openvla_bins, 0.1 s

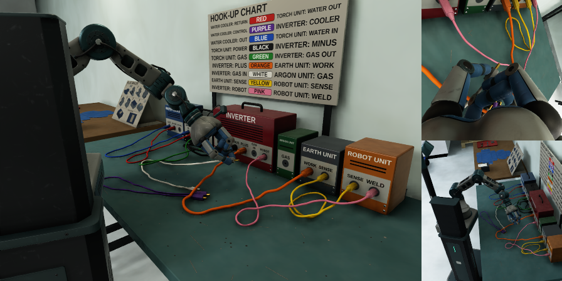R 59 57 860, 66 75 -10, -43 26 -86, 11, tips 0 -15 157, -12 0 129, 0 16 156, 24 0 97. Base. Camera 391, -2 -96 -28

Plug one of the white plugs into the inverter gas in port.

133 127 128 127 114 124 0 128 128 128 128 128 128 128 128 128 128 128 128 128 128 128
